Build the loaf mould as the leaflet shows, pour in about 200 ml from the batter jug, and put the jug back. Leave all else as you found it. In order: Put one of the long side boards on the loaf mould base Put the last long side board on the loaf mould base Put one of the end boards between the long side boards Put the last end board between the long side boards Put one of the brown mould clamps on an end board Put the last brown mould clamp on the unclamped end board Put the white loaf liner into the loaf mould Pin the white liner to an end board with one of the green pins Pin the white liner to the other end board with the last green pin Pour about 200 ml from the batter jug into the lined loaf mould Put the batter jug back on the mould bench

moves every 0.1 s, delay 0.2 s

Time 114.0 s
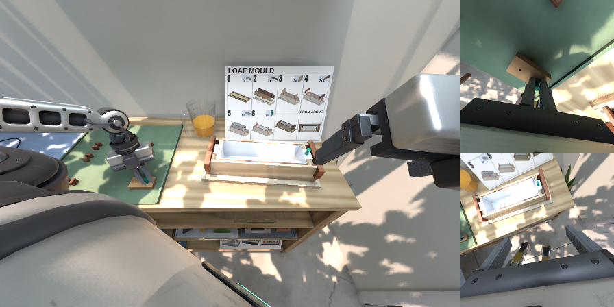C548 R547541283507591540599500483110e602477221 L431611319511597477590500543011e384519286 E530548

L500495500
L500490500
L500488500e497501493
L500489500
L500493500
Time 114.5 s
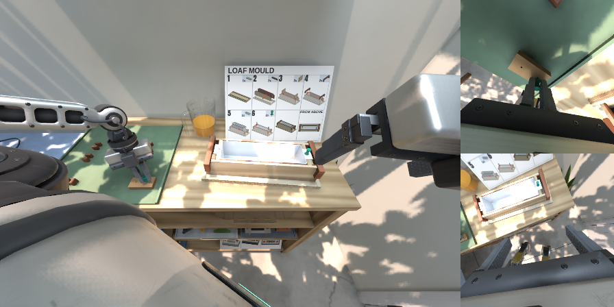C548 R547541283507591540598500483110e602477221 L431608319511597477590500543011e384519285 E530548

hold
hold
hold
L509494504
L520488507
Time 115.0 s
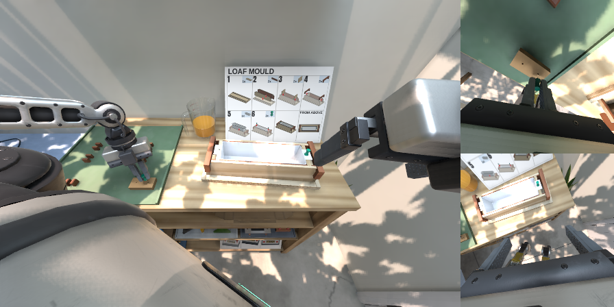C548 R547542283507591540599500483110e602477221 L431606319511597477590500543011e383520283 E530548

L533485511
L543484515
L548484518
L550484519
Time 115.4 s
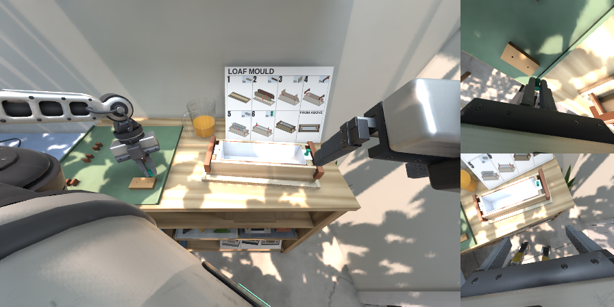C548 R547542283507591540599500483110e602477221 L437603321511597477590500543011e385522288 E530548

L551484517
L552484516
L550484516
L547484517
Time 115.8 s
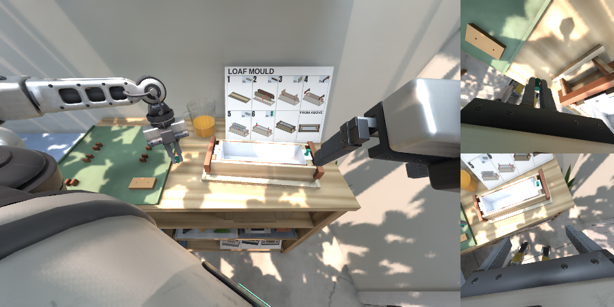C548 R547542283507591540598500483110e602477221 L461594330511597476590500543011e394531305 E530548

L544487517e537505530
L541491515
L530498511
L519505507
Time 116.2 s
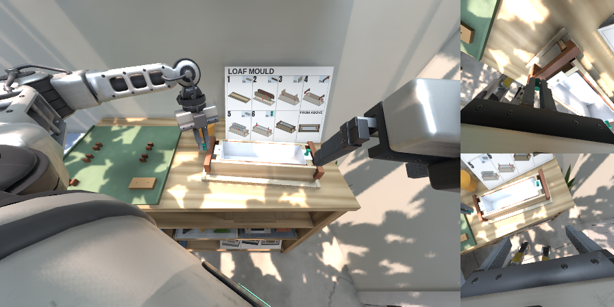C548 R547542283507591540598500483110e602477221 L482588337511597476590501543011e410536321 E530548

L508506504
hold
L500500500
hold
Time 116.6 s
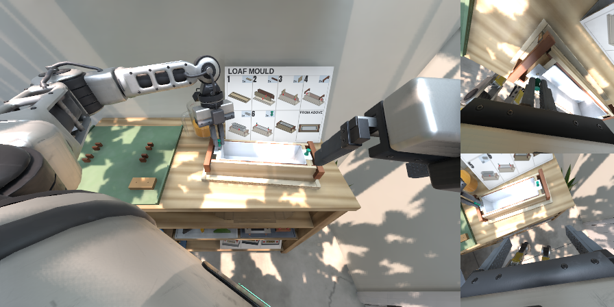C548 R547542283507591540599500483110e602477221 L492588341511597476590501543011e419537326 E530548

hold
L500502500
L499504500
L499505499500500501500
L499504499
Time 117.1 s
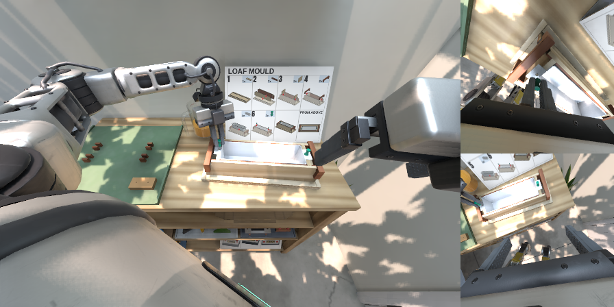C548 R547542283507591540599500483110e602477221 L492589341511597477590500543011e419537326 E530548

L500504500
L500505500
L500505500
L499505499
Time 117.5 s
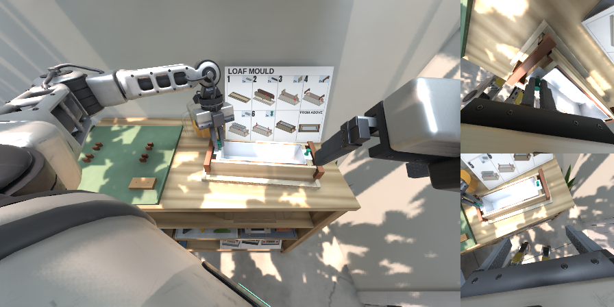C548 R547542283507591540599500483110e602477221 L491590341510597477590501543011e419538326 E530548

hold
hold
hold
L500505499
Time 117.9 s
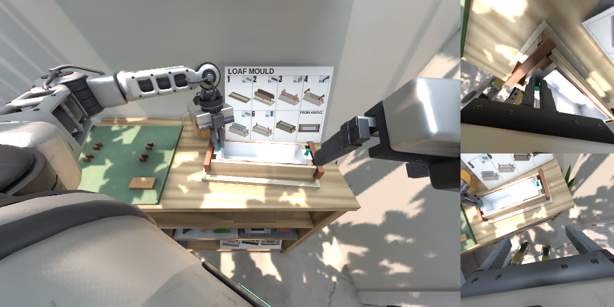C548 R547542283507591540599500483110e602477221 L491591341510597477590500543011e419538325 E530548

L500508499
L499509500
L499510500
L499511500
L499511499
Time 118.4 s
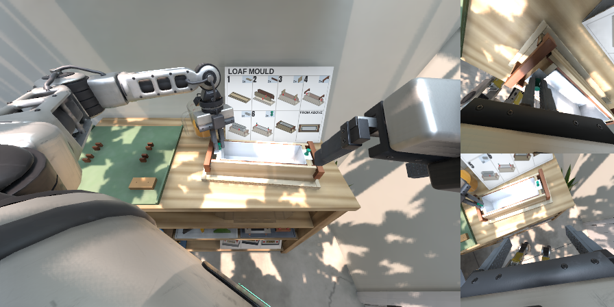C547 R547542283507591540599500483110e602477221 L491592341511597477590500543011e419539326 E530548

hold
hold
L499509499
L499506499
L499504500
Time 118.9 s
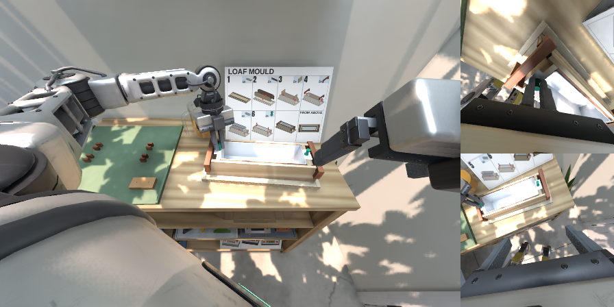C547 R547542283507591540599500483110e602477221 L492593341511597477590500543011e419539326 E530548

L499503500
hold
hold
R509500501 L499502500
R520500501 L499501500500500500515
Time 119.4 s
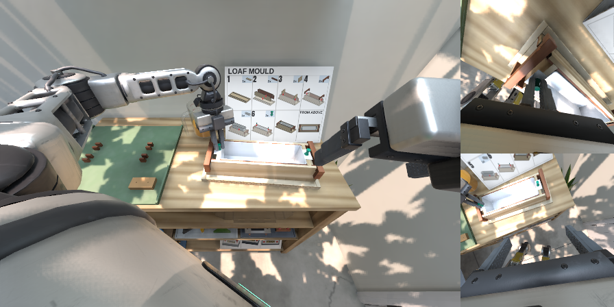C548 R547542283507591540599500483110e602477221 L491593341510597477590501543011e419539326 E530548

R532500500 L499500500500500500513
R540500500 L499499500
R543500500 L500488499
R541500499 L499478499501501500500
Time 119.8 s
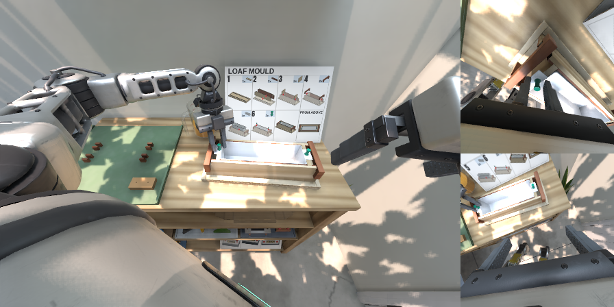C548 R555541283507591540599500483110e607481216 L491593341511597477590500543026e419539325 E530548

R531500499e514519482 L492478501504504501500
R521500500 L483483503507509501526
R510500501 L476490504509513501500
L473496504510515502500
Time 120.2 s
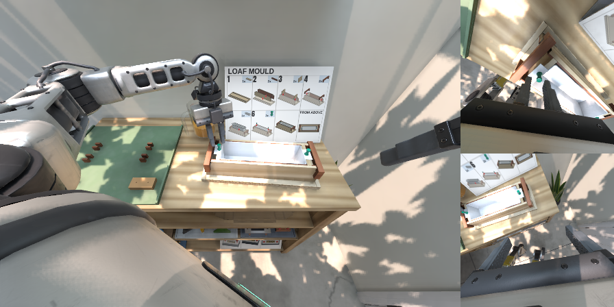C548 R572542283506591540599500483110e614491205 L490586341509597479591500540024e417536325 E530548

R500500500500500500500 L473499504511515502500
L474501504511515502500
L475502504511515501500
L475502506511515501500
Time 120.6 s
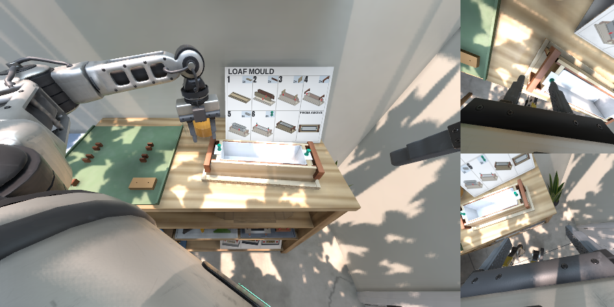C548 R575542283507591540599500483110e615493204 L479583342504600493598497520050e409533320 E530548

L476501509511515500500
L479501511511515500500
L481501514511515499500
L482502515510515498500
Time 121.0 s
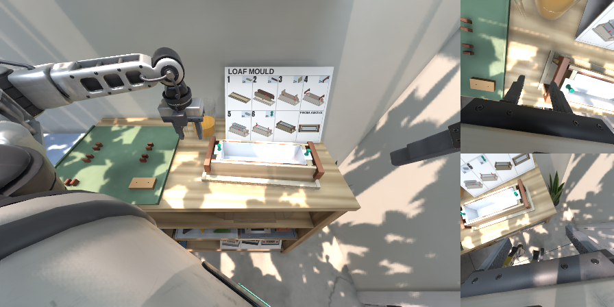C548 R575542283507591540599500483110e615493204 L468584345504600509600497496050e399531311 E530548

L483501516510516498500
L485500518511516497500
L487500521511515496500
L489501523510515495500
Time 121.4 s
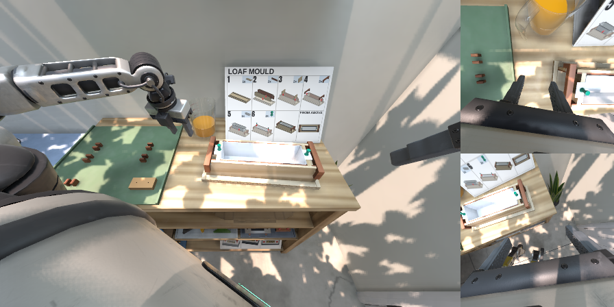C548 R575542283507591540599500483110e615493204 L460584352510597524596497472050e392528302 E530548

L490501524510515495500
L490501524510515495500
L491502524510515495500
L492503523510514495500
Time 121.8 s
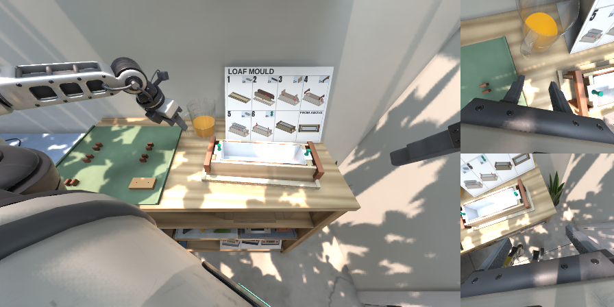C548 R575542283507591540599500483110e615493204 L454585362523591535586497450050e388526295 E530548

L493504518508511496500
L494506512505508498500
L497504506503504499500
hold
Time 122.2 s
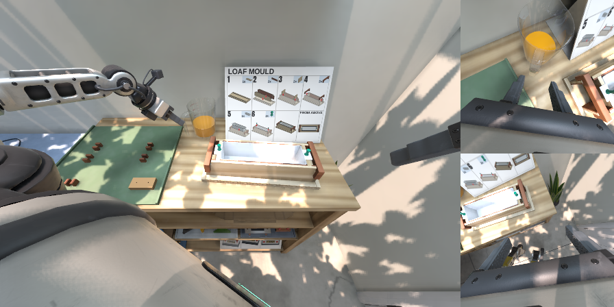C548 R575542283507591540599500483110e615493204 L451586371536584540575499434050e387525293 E530548

L500500500
hold
L500501501
L504508505500501500500
L508515509
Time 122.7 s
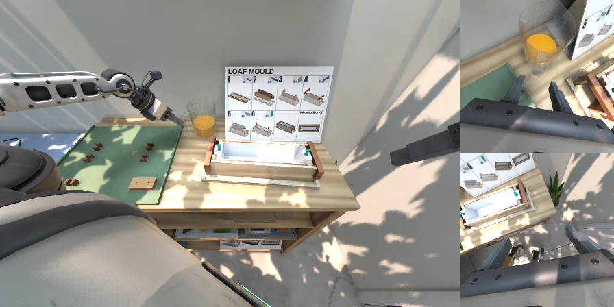C548 R575542283507591540599500483110e615493204 L450587373540582541572501430050e387525293 E530548

L510519511
L510520511
L508518510
L506515508
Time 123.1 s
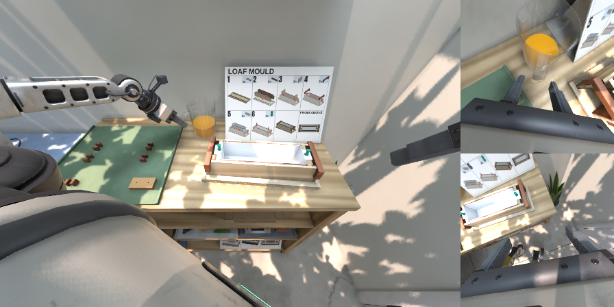C548 R575542283507591540599500483110e615493204 L453593376540582541571500430050e389528298 E530548

L503509504
L501503501
hold
L500500500500500500460
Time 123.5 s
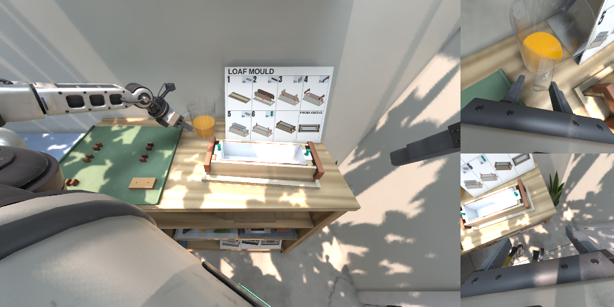C548 R575542283507591540599500483110e615493204 L456599380540582541571500430050e392530303 E530548

L500500500500500500460
L500500500500500500460
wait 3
L500500500500500500479
hold
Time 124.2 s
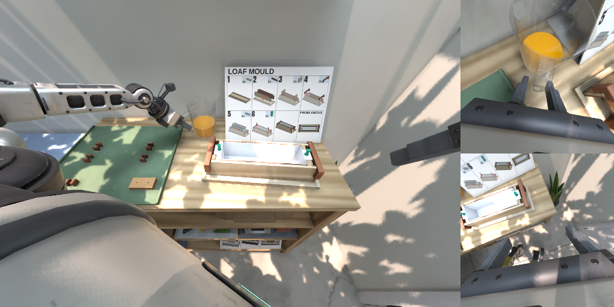C548 R575542283507591540599500483110e615493204 L456599380540582541571501430035e392530303 E530548

L500498500
L500490500
L501481500
L502476501
L500478500
